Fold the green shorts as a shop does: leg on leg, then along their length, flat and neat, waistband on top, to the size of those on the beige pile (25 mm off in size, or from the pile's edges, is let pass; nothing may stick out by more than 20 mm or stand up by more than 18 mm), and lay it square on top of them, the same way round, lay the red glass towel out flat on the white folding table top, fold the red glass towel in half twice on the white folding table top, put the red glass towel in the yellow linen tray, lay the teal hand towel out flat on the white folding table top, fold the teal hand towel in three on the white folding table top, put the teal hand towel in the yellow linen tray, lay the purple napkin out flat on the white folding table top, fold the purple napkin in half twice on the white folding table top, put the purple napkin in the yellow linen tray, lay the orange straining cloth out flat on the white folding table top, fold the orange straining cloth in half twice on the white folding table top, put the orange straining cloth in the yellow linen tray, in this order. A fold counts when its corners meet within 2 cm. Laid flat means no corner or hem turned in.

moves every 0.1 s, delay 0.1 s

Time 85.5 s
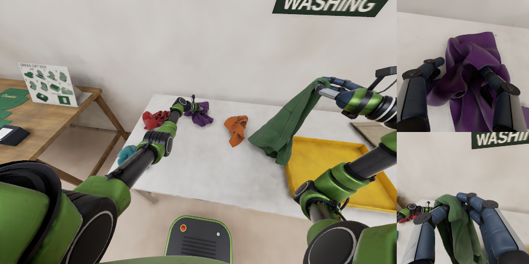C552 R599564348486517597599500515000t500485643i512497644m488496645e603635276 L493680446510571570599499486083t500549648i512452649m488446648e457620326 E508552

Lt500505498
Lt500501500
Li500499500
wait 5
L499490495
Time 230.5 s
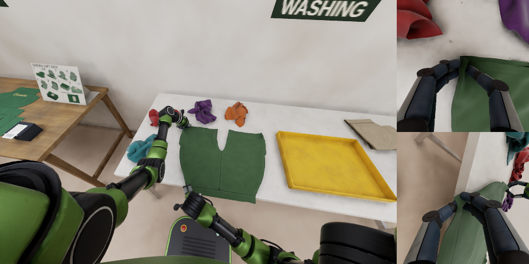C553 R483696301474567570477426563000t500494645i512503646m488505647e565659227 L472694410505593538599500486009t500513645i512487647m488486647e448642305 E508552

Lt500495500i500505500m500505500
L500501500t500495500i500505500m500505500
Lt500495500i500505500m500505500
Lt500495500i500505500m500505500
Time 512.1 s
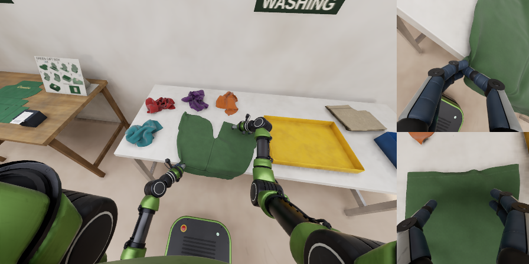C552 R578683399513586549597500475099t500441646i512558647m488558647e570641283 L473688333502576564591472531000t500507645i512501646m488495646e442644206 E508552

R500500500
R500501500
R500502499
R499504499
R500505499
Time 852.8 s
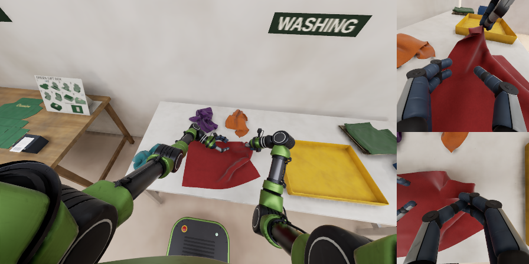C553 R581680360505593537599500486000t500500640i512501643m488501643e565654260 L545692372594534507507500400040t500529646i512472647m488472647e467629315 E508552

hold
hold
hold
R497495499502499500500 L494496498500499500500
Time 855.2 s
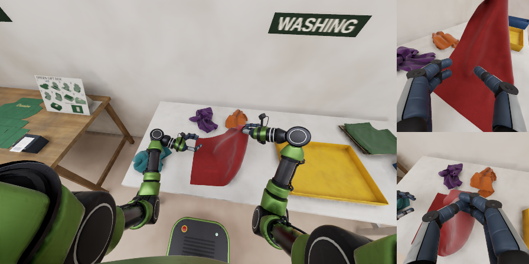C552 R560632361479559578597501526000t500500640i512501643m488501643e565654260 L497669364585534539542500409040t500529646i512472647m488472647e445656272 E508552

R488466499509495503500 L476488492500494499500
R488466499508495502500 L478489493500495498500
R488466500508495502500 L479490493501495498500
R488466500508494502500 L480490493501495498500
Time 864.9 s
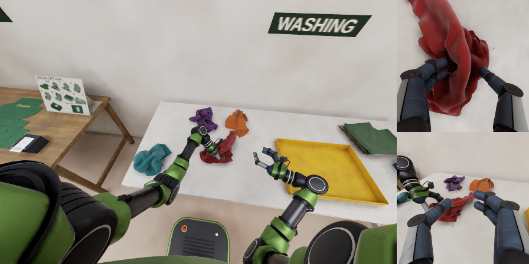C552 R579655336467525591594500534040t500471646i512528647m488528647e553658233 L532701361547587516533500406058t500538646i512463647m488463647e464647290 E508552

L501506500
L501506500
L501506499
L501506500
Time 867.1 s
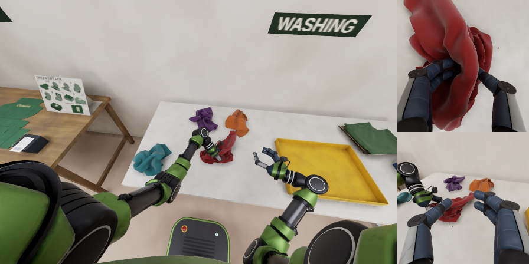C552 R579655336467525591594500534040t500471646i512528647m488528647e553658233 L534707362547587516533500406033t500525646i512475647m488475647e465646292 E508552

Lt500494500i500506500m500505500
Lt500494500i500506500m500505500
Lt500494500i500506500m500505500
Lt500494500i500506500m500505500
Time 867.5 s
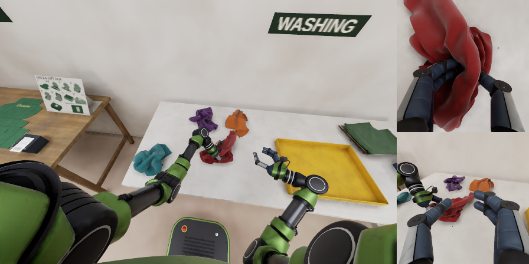C552 R579655336467525591594500534040t500471645i512528647m488528647e553658233 L534707362547587516533500406020t500518646i512482647m488480647e465646292 E508552

Lt500494500i500506500m500505500
Lt500494500i500506500m500505500
Lt500494500i500506500m500505500
Lt500494500i500506500m500506500
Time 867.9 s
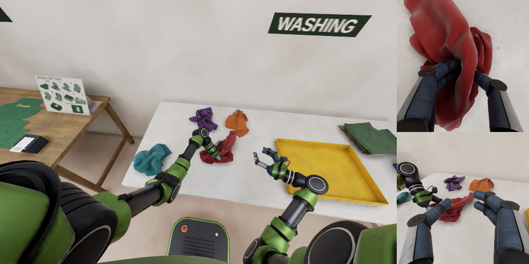C552 R579655336467525591594500534040t500471646i512528647m488528647e553658233 L534707362547587516533500406007t500511646i512489647m488485647e465646292 E508552

Lt500494500i500506500m500506500
Lt500493499i500507499m500506499
Lt500493499i500507499m500506499
Lt500497499i500508499m500507500
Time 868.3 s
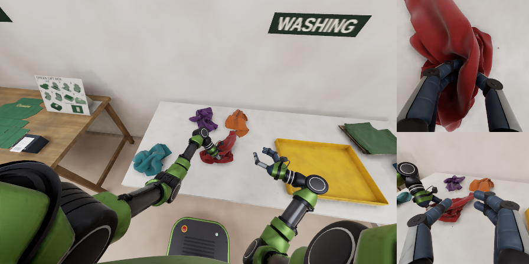C552 R579655336467525591594500534040t500471646i512528647m488528647e553658233 L534707362547587516533500406000t500507647i512492648m488490647e465646292 E508552

Li500504498m500506499
Lm500507499
Lt500495498i500506498
Lt500484493i500514494m500511495
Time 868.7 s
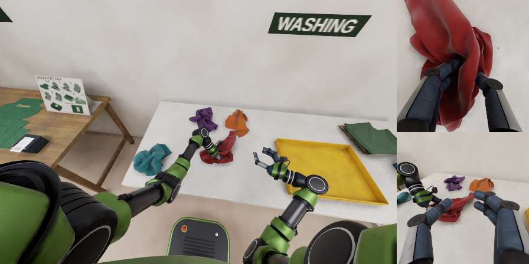C552 R579655336467525591594500534040t500471645i512528647m488528647e553658233 L534707362547587516533500406000t500508647i512492648m488492648e465646292 E508552

Lt500474485i500524489m500520490
Lt500465476i500530482m500527484
hold
Lt500467477i500529483
Lm500526485
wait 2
L499492499500500499500
L499483499501499498500
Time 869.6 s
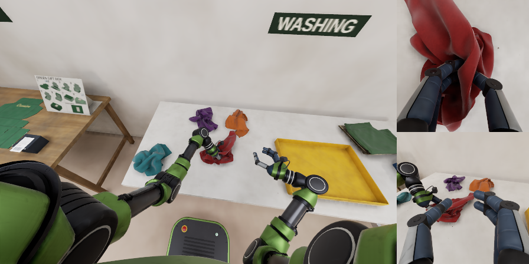C552 R579655336467525591594500534040t500471646i512528647m488528647e553658233 L534707362547587516533500406000t500506646i512494648m488494647e465646291 E508552

L498472499501498496500
L498463499502497495500
L497458499502497494500
L497456499502497494500
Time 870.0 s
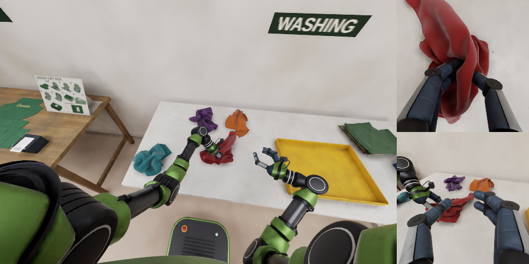C552 R579655336467525591594500534040t500471645i512528647m488528647e553658233 L534699362550585518535500406000t500506646i512494648m488494647e463648289 E508552

L497455500502497493500
L496456499503497493500
L496456499503497492500
L496456499504497492500
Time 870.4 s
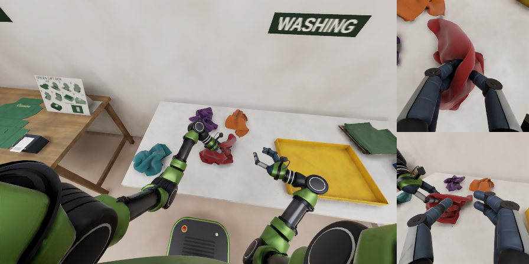C552 R579655337467525591594500534040t500471645i512528647m488528647e553658233 L533683362555580523538500408000t500506646i512494648m488494647e461650286 E508552

L496456499504497492500
L495457499504497492500
L495456500504496492500
L495456500504496492500
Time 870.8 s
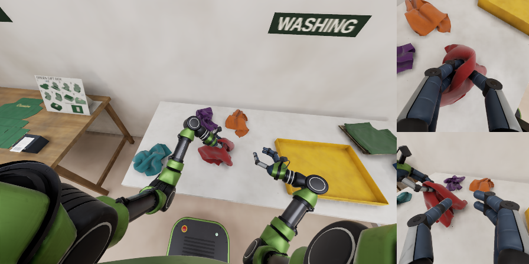C552 R579655336467525591594500534040t500471646i512528647m488528647e553658233 L532668362562573529542500409000t500506646i512494648m488494647e459651285 E508552

L495456500504496492500
L494456499504497492500
L494456500504497492500
L494456500504497491500
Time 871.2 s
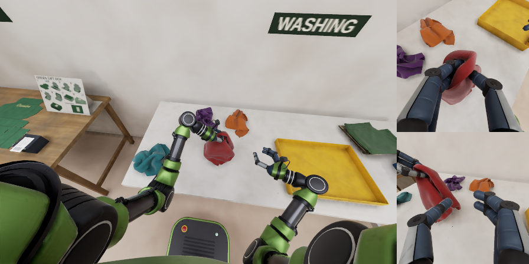C552 R579655336467525591594500534040t500471645i512528647m488528647e553658233 L530653363567566535546501411000t500506646i512494648m488494647e458651284 E508552

L494456500504497491500
L495456500504497492500
L495456500505497492500
L495456500505497492500
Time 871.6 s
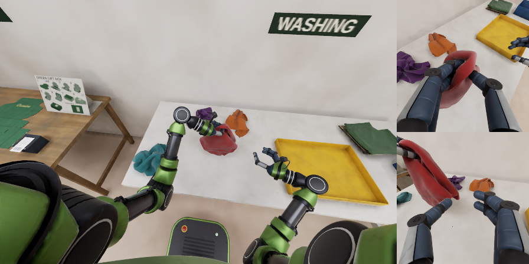C552 R579655337467525591594500534040t500471645i512528647m488528647e553658233 L529637363571557540549500413000t500506646i512494648m488494647e457651286 E508552

L494456500505497492500
L494456501505497492500
L494457501505497492500
L494457500505497492500
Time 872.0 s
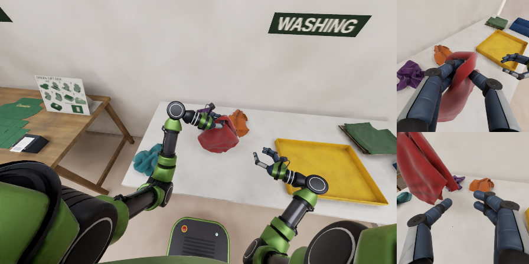C552 R579655337467525591594500534040t500471646i512528647m488528647e553658233 L527622364575548546553500415000t500506646i512494648m488494647e457649288 E508552

L493457500505497492500
L493456500505497493500
L494456500505497493500
L495456500505497492500
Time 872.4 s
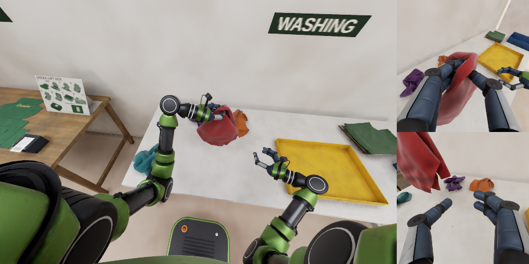C552 R579655336467525591594500534040t500471645i512528647m488528647e553658233 L525607364577538552556500417000t500506646i512494648m488494647e457648292 E508552

L495457500505497492500
L495457500505498493500
L496456500504498494500
L496456500504499495500
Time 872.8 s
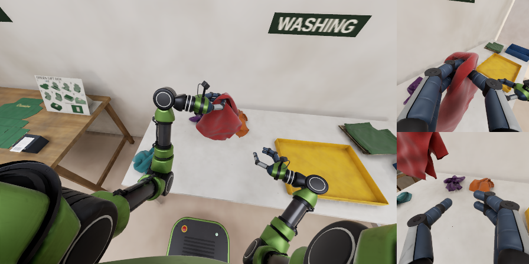C552 R579655336467525591594500534040t500471646i512528647m488528647e553658233 L523591365578529556559500419000t500506646i512494648m488494647e457645298 E508552

L496456500504499495500
L497458500504499495500
L498463499503499495500
L498471499502499496500
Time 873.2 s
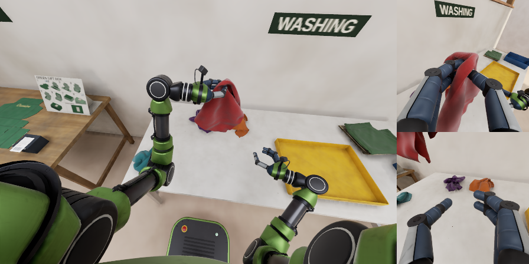C552 R579655336467525591594500534040t500471646i512528647m488528647e553658233 L522576365578521558560500420000t500506646i512494648m488494647e459639306 E508552

L498482499
L499491499501500499500
hold
hold
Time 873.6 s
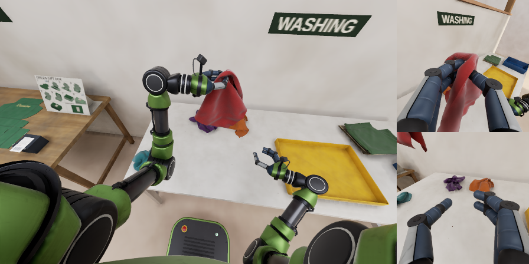C552 R579655336467525591594500534040t500471646i512528647m488528647e553658233 L522568365579518559560499420000t500506646i512494648m488494647e459636310 E508552

hold
hold
hold
hold
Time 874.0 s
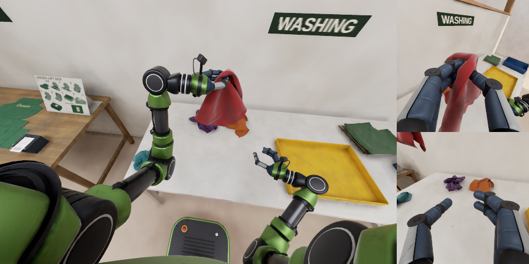C552 R579655336467525591594500534040t500471645i512528647m488528647e553658233 L522568365579518559560500420000t500506646i512494648m488494647e459636310 E508552

hold
hold
hold
hold
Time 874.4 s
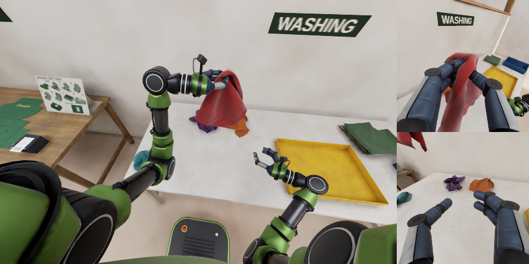C552 R579655336467525591594500534040t500471645i512528647m488528647e553658233 L522568365579518559560500420000t500506646i512494648m488494647e459636310 E508552

hold
hold
R498493500503499501500
R496487502506498502500
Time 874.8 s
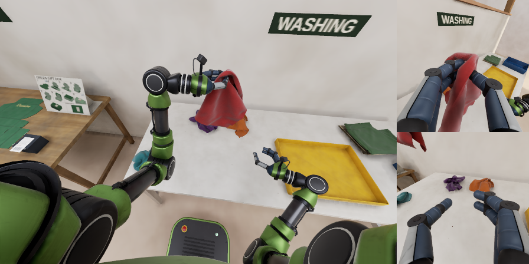C552 R579655336467525591594500534040t500471645i512528647m488528647e553658233 L522568365579518559560500420000t500506646i512494648m488494647e459636310 E508552

R492478504509497504500
R490471505512496505500
R488467505514495506500
R489466506515494507500
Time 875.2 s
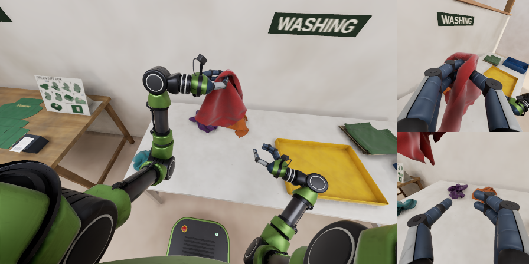C552 R576647338462513592592500538040t500471646i512528647m488528647e554658234 L522568365579518559560500420000t500506646i512494648m488494647e459636310 E508552

R489466506515494507500
R489466506515494506500
R490472505513495505500
R492478503510497504500
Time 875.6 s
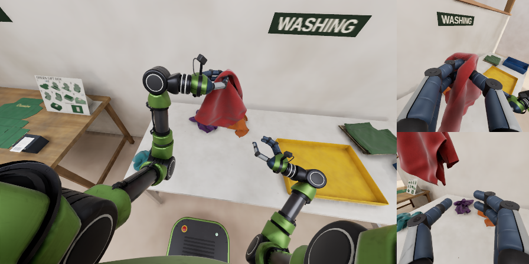C552 R572635340456493589590500545040t500471645i512528647m488528647e556658236 L522568365579518559560500420000t500506646i512494648m488494647e459636310 E508552

R495486501506498503500
hold
hold
hold
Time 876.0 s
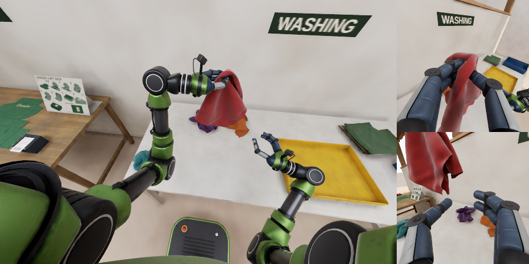C552 R571630341454486587588500547040t500471645i512528647m488528647e557658237 L522568365579518559560500420000t500506646i512494648m488494647e459636310 E508552

hold
R496500501500499500500 L497500500501501500500
R492500502500497500500 L496499501501503499500
R487501504501495500500 L493500503501505499500
R484501505501494501500 L491500505500507499500
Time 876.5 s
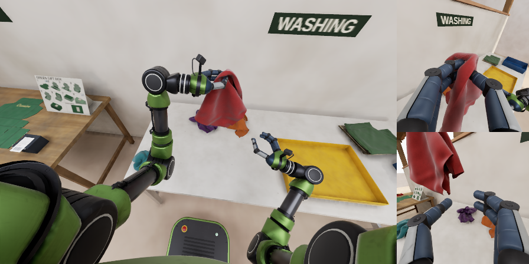C552 R569630342452486587587500548040t500471646i512528647m488528647e557658238 L522568366580517558558500419000t500506646i512494648m488494647e459636310 E508552

R482501506501493501500 L490500506500508499500
R481501506501492501500 L490499506501508498500
R481501506501492500500 L490498506501508498500
R481501506501492501500 L490499505501508498500
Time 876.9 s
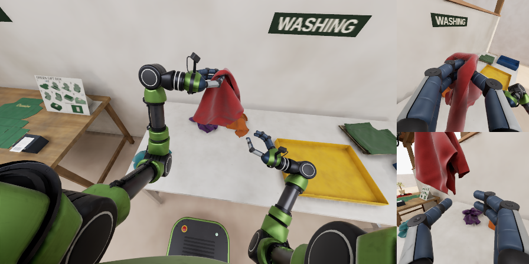C552 R563631344445484582583500556040t500471645i512528647m488528647e559658239 L519568368585515550551499414000t500506646i512494648m488494647e456635312 E508552

R481501506501492501500 L490499505501508499500
R481500506501492501500 L490499506501508498500
R481500506501492500500 L490499506501508499500
R481500506501493500500 L489499506501508498500
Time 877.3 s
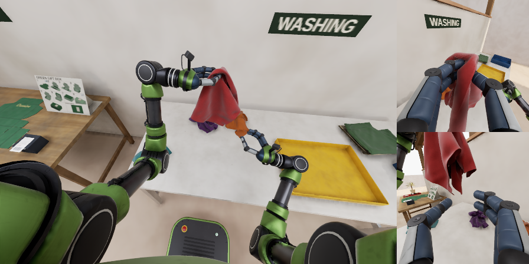C552 R556631347437482576577500564040t500471646i512528647m488528647e560658243 L516568370590513542542500409000t500506646i512494648m488494647e453633314 E508552

R481501506501493501500 L490499506501509499500
R481501506501492501500 L490499506501509498500
R481501506500492501500 L490499506501508499500
R481501506501492500500 L490500506500508499500
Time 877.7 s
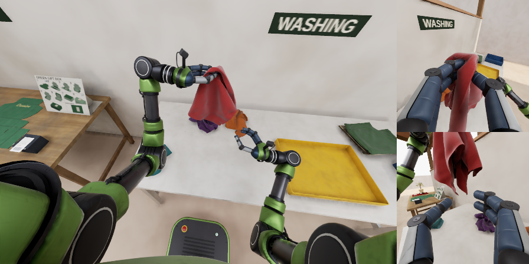C553 R550632349431481570571500570040t500471646i512528647m488528647e561657246 L512568372594511532532500405000t500506646i512494648m488494647e451630317 E508552

R481500506501492501500 L491500505501508499500
R482500506501492501500 L491499505501508498500
R485500505501494501500 L492499504501507498500
R488500503501495500500 L494499503500505499500
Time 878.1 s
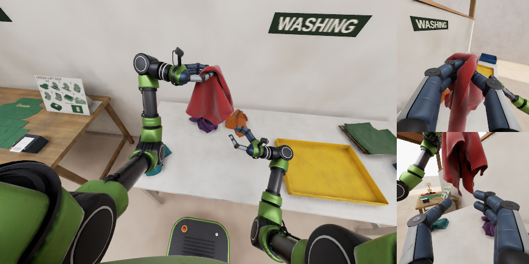C553 R543632351425479563564500577040t500471646i512528647m488528647e562657250 L509568375597509523523500403000t500506646i512494648m488494647e449627320 E508552

R493500501 L496499501
L498499499500501500500
L499499498
hold
hold
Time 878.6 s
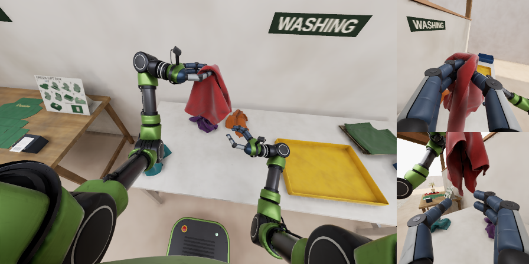C553 R541632352423479560561500579040t500471646i512528647m488528647e563656253 L508568375598509519519500402000t500506646i512494648m488494647e448625321 E508552

hold
hold
hold
L501499498
